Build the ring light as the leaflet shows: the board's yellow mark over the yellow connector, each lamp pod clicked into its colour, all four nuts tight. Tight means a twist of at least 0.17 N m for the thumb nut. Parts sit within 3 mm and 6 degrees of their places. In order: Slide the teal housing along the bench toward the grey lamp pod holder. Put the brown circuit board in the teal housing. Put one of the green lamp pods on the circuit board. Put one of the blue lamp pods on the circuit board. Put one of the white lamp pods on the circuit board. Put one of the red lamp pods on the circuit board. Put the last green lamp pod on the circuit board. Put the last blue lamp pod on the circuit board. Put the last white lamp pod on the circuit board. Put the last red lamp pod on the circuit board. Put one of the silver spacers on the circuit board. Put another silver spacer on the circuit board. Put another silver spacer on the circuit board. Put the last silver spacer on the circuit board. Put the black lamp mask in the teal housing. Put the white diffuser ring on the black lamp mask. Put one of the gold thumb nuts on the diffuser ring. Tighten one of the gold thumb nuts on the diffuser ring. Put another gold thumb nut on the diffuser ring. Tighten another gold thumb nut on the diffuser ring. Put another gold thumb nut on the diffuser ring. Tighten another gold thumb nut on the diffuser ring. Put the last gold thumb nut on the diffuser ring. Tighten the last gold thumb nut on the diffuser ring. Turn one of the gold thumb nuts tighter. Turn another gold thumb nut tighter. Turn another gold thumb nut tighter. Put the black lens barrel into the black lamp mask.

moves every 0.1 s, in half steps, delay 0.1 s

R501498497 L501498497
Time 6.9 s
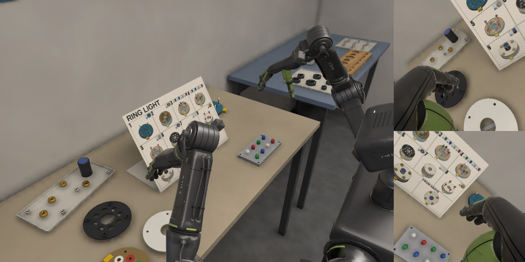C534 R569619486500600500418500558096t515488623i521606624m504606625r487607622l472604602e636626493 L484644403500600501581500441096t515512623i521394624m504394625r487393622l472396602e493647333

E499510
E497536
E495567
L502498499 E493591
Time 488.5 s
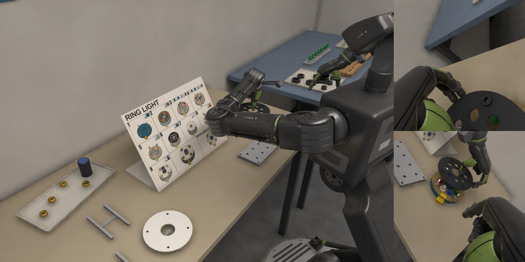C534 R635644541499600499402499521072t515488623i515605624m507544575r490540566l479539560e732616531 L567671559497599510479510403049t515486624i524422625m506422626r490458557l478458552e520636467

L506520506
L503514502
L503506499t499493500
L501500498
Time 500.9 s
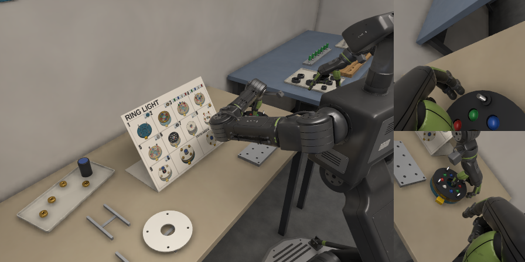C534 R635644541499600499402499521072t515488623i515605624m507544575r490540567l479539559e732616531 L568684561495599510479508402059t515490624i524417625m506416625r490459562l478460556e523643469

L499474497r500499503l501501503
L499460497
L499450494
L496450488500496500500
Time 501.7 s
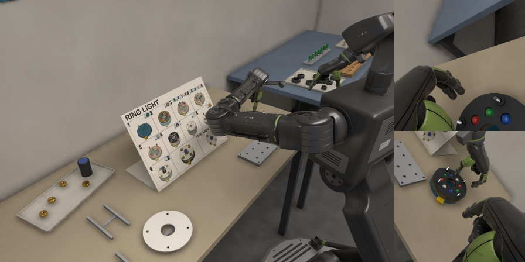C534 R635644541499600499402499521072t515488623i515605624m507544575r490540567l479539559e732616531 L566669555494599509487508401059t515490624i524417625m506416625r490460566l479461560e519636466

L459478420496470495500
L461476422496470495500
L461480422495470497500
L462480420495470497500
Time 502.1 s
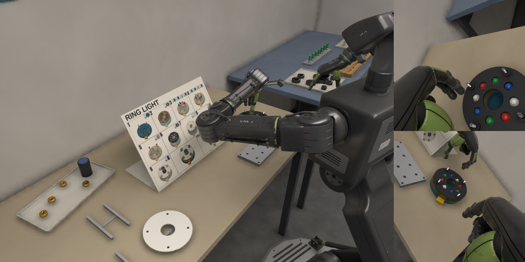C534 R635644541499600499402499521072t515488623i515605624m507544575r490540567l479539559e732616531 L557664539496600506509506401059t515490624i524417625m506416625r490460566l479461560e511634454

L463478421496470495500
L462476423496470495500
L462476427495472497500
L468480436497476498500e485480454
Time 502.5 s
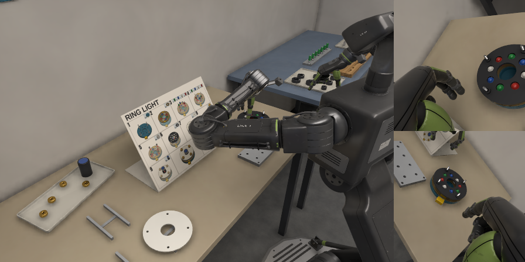C534 R635644541498600499402499521072t515488623i515605624m507544575r490540567l479539559e732616531 L549660522498600503532504405059t515490624i524417625m506416625r490460566l479461560e505632442

L476484449497482498500
L484490466497488498500
L492494480498492499500
hold
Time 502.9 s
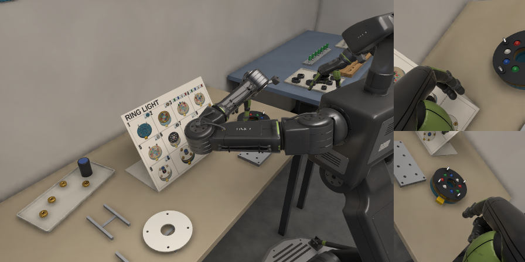C534 R635644541499600499402499521072t515488623i515605624m507544575r490540567l479539559e732617531 L543656511500600501545501411059t515490624i524417625m506416625r490460566l479461560e503629434

L499498497
hold
hold
hold
B498505501
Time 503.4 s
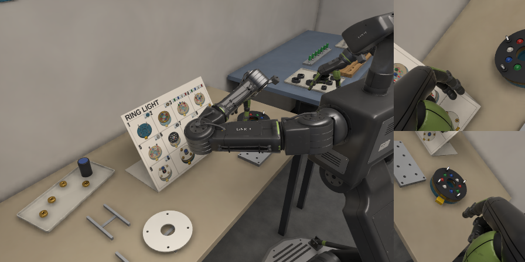C534 R635644541499600499402499521072t515488623i515605624m507544575r490540567l479539559e732617531 L542656510500600501547501412059t515490624i524417625m506416625r490460566l479461560e503628433

B493513503
B487523505
B482533507
B477542509
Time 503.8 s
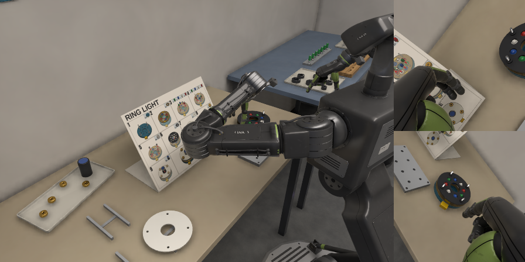C534 R630645535498600499402499520072t515488623i515605624m507544575r490540567l479539559e728617527 L538656503500600500548501412059t515490624i524417625m506416625r490460566l479461560e500628426

B474548511
B471552512
B470555513
B469556513
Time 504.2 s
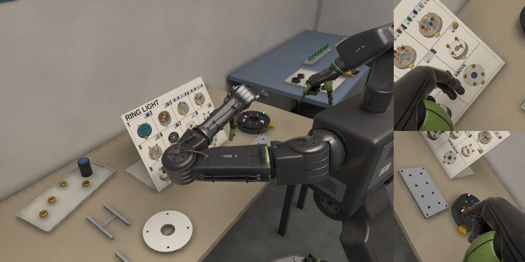C534 R615644512499600499401499516072t515488623i515605624m507544575r490540567l479539559e715617509 L524656477500600501551501414059t515490624i524417625m506416625r490460566l479461560e489628401

B469555513
B471553512
B473549511
B476542510
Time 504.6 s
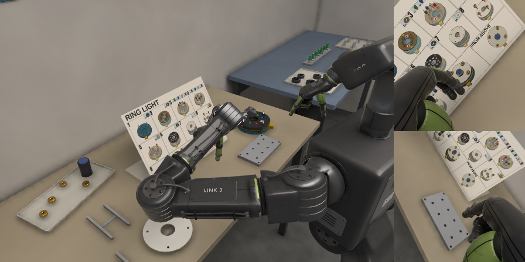C534 R599644486499600499401499512072t515488623i515605624m507544575r490540567l479539559e699617488 L510656448500600501554501416059t515490624i524417625m506416625r490460566l479461560e478628372

B481535508
B486526506
B491516503
B497507501
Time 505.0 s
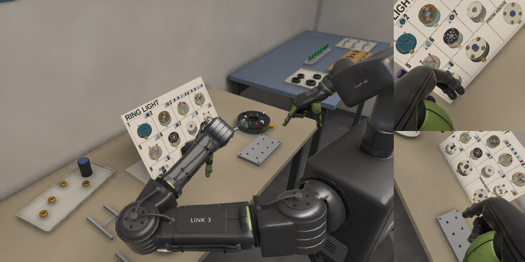C534 R590644471499600500401499510072t515488623i515605624m507544575r490540567l479539559e689617473 L502656431500600501556501417059t515490624i524417625m506416625r490460566l479461560e471628352

hold
hold
hold
hold
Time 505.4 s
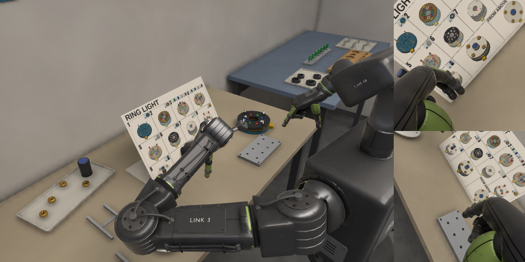C534 R590645472499600499401499510072t515488623i515605624m507544575r490540567l479539559e688617472 L502656431500600501556501417059t515490624i524417625m506416625r490460566l479461560e471628350

hold
hold
hold
hold
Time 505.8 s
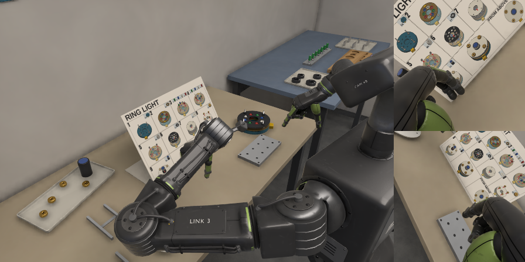C534 R590644471499600499401499510072t515488623i515605624m507544575r490540567l479539559e688617472 L502656431500600501556501417059t515490624i524417625m506416625r490460566l479461560e471628350

Lt500501500i500498500m500499500
L495500493500498500500
L487504487502496501500
L475510477503494503500
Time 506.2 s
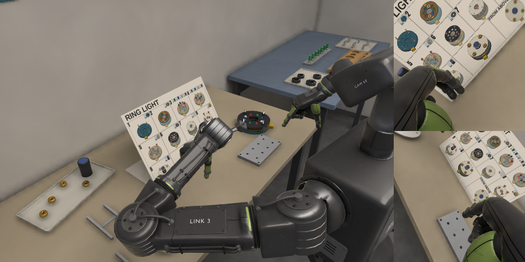C534 R590644471499600499401499510072t515488623i515605624m507544575r490540567l479539559e688617472 L501657430500600501557501418060t515491624i524416625m506416625r490460566l479461560e470628350

L464514468503490503500
L452518458503486503500
L443522450505484504500
L439524445505484504500
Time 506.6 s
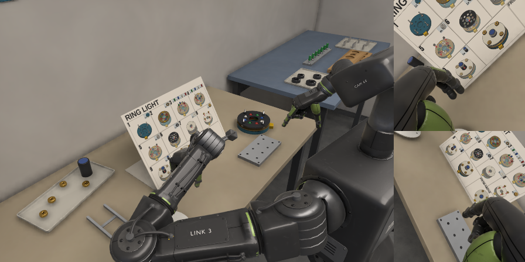C534 R590644471499600499401499510072t515488623i515605624m507544575r490540567l479539559e688617472 L492661423497600503563504423061t515491624i524415625m506415625r490460566l479461560e471629339

L439522445505484504500
L441522446505482504500
L444524449505482504500
L452526458505486504500
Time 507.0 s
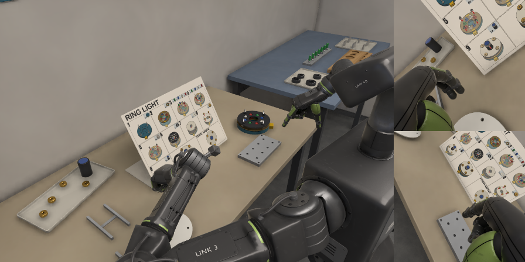C534 R590644471499600499401499510072t515488623i515605624m507544575r490540567l479539559e688617472 L476667410494600506574509433061t515491624i524415625m506415625r490460566l479461560e475627316

L463528470503490503500
L474532481502494501500
L480536489
L487538494
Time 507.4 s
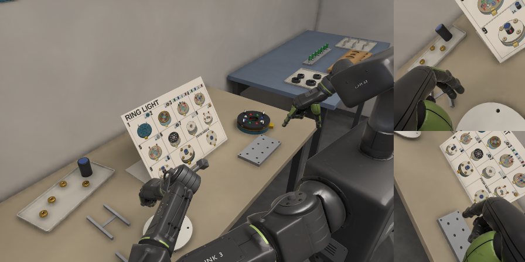C534 R590644471499600499401499510072t515488623i515605624m507544575r490540567l479539559e688617472 L470673406492599508577511437061t515491624i524415625m506415625r490460566l479461560e478626310

L490538497
L493532499
L497520500
L500508500
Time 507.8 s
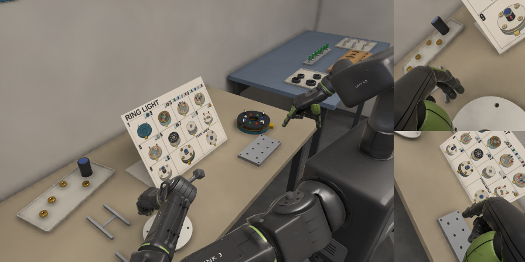C534 R590644471499600499401499510072t515488623i515605624m507544575r490540567l479539559e688617472 L468681405492599508577511437061t515491624i524415625m506415625r490460566l479461560e478628309

hold
L500498500
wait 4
L502498501
hold
hold
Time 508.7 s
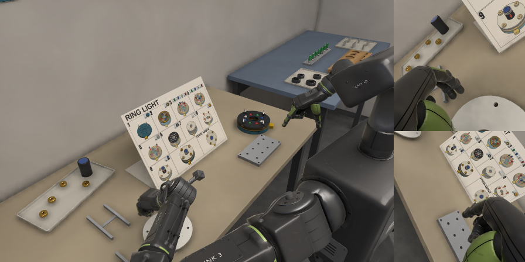C534 R590644471499600499401499510072t515488623i515605624m507544575r490540567l479539559e688617472 L468681405492599508577511437061t515491624i524415625m506415625r490460566l479461560e478628310

L500500500
hold
Lt500499500i500501500m500501500
L500504500
L500510500
L499518502
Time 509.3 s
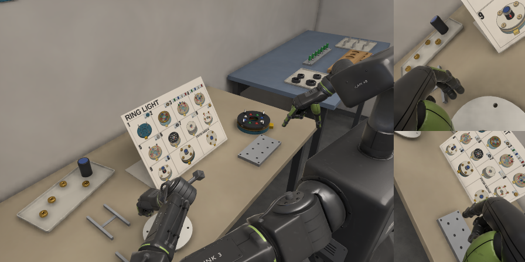C534 R590644471499600499401499510072t515488623i515605624m507544575r490540567l479539559e688617472 L468682406492599508577511437060t515490624i524416625m506416625r490460566l479461560e478628310

L497520503
L499518502
L499514502
L500512500
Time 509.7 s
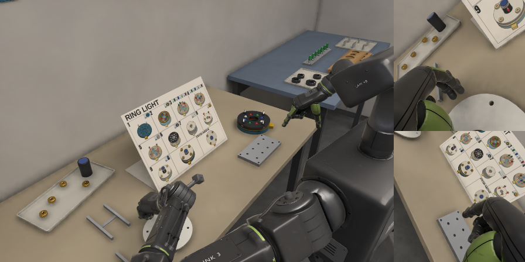C534 R590644471499600499401499510072t515488623i515605624m507544575r490540567l479539559e688617472 L467686406492599507577511437059t515490624i524416625m506416625r490460566l479461560e478630311

L501510498
L501508498
L500508500
hold
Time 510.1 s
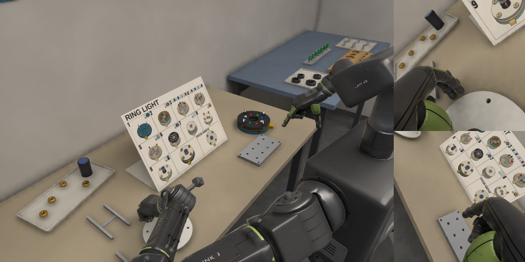C534 R590644471499600499401499510072t515488623i515605624m507544575r490540567l479539559e688617472 L467689406492599508577511437059t515490624i524416625m506416625r490460566l479461560e478631311

hold
Lt500498500i500503500m500502500
Lt500495500i500506500m500505500
Lm500505500
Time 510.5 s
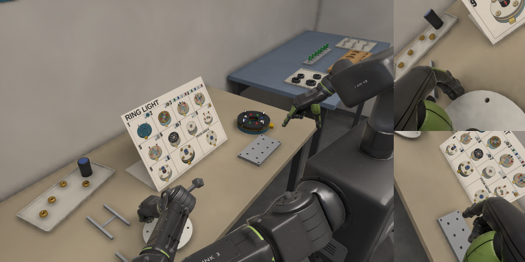C534 R590644471499600499401499510072t515488623i515605624m507544575r490540567l479539559e688617472 L467690406492599508577511437057t515489624i524418625m506417625r490460566l479461560e478631311

Lt500496500i500505500m500505500
Lt499500500i499500500m500501500
Lt500495499i499501500m500502499r500500499l500500499
Lt500492499i500502500m500502499r500500497l500500497
Li500503500
Li500505500m500504500r500500497l501500497
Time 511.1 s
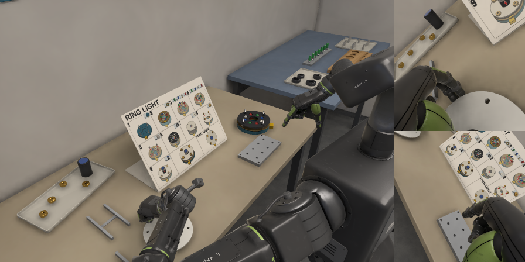C534 R590644471499600499401499510072t515488623i515605624m507544575r490540567l479539559e688617472 L467690406492599508577511437050t515485624i523421625m506421625r490460565l479461558e478631311

Lr500500497l501499498
Ll500499498
Lt501493500m500504499r500500497l500500498
hold
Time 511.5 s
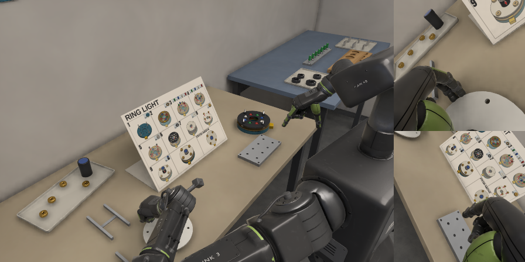C534 R590644471499600499401499510072t515488623i515605624m507544575r490540567l479539559e688617472 L467690406492599508577511437049t515486624i524422625m506422626r490460561l479460555e478631311

Lr500499497l500499498
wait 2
L500494500t500492499r499499499l500500499
L500488500
L500484500
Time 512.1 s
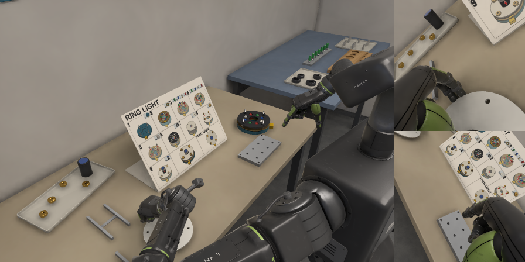C534 R590644471499600499401499510072t515488623i515605624m507544575r490540567l479539559e688617472 L467689406492599508577511437049t515486625i524422625m506422625r490459558l478459552e478631311

L500484500
L501482498
L501482498
L501482498
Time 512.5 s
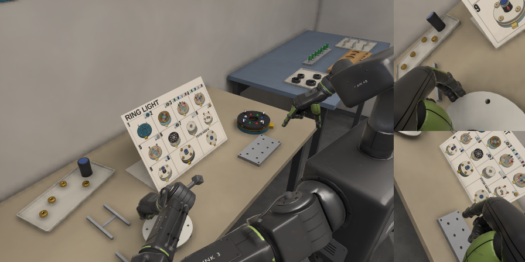C534 R590644471499600499401499510072t515488623i515605624m507544575r490540567l479539559e688617472 L467686406492599508577511437049t515486624i524422625m506422625r490458557l478459552e478630311

L500484500
L500488500
hold
hold
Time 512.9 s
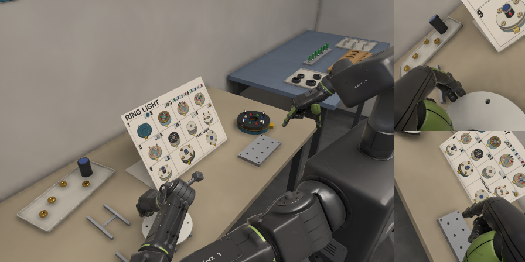C534 R590644471499600499401499510072t515488623i515605624m507544575r490540567l479539559e688617472 L467683406492599508577511437049t515486624i524422625m506422625r490458557l478459552e478629311

hold
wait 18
L502490501
L503482503e496490505
L505470504
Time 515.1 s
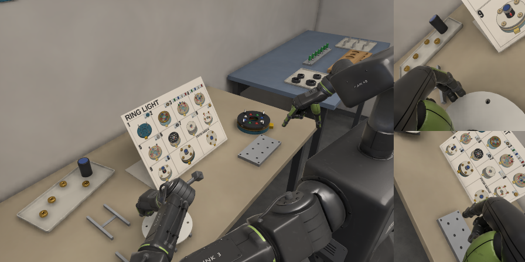C534 R590644471499600499401499510072t515488623i515605624m507544575r490540567l479539559e688617472 L467683407492599508577511437049t515486624i524422625m506422625r490458557l478459552e478629311

L508462506
L512462510500502500500
L517468514500504500500
L523474513500512500500
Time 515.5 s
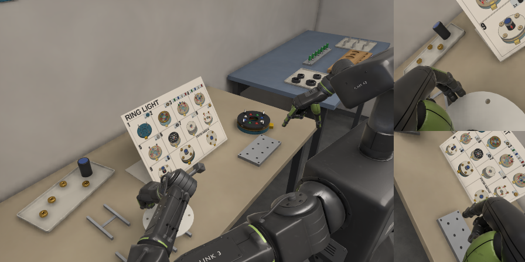C534 R590644471499600499401499510072t515488623i515605624m507544575r490540567l479539559e688617472 L469676408492599508577511437049t515486624i524422625m506422625r490458557l478459552e477627312

L527480514500522500500
L533482519499528502500
L539484525500530500500
L542486524500532500500
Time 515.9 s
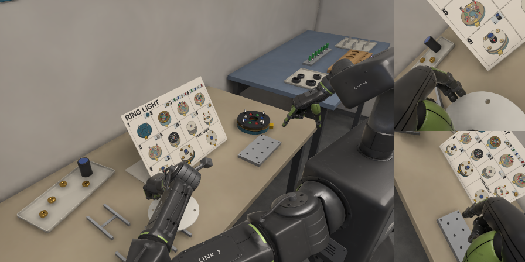C534 R590644471499600499401499510072t515488623i515605624m507544575r490540567l479539559e688617472 L475671412493599509566511426049t515486624i524422625m506422625r490458557l478459552e476627314

L544484526500532500500
L544484526500532500500
L542484527500532500500
L542482527498532499500
